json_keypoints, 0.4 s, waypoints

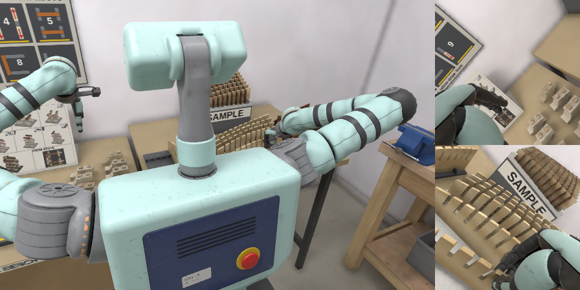R 416 -432 100, 4 -4 -100, 100 -4 5, 1, tips 12 32 105, 18 46 105, 3 47 106. L 537 202 263, 0 0 -100, -100 0 0, 81, tips 13 10 103, 18 -89 104, 3 -89 105. Base. Camera -317 132 658, 77 -36 -52, -40 -92 4
{"right": {"points": [410.3, -427.6, 220.0, 405.0, -431.5, 99.7, 426.3, -432.4, 100.7], "thumb": [11.8, 32.4, 104.9], "index": [18.0, 45.8, 105.0], "middle": [3.2, 47.0, 105.5]}, "left": {"points": [536.9, 201.8, 383.0, 486.4, 201.7, 263.1, 586.9, 201.8, 262.8], "thumb": [12.7, 10.3, 103.3], "index": [17.8, -89.0, 104.3], "middle": [3.5, -89.5, 105.3]}, "base": [0.0, 0.0, 0.000]}

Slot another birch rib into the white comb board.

{"right": {"points": [410.1, -427.6, 216.4, 405.1, -431.5, 96.1, 425.4, -432.5, 97.0], "thumb": [12.7, 41.7, 101.9], "index": [17.3, 39.6, 102.6], "middle": [3.6, 43.9, 104.3]}, "left": {"points": [536.5, 202.2, 383.0, 486.1, 202.0, 263.0, 586.7, 202.1, 262.9]}}
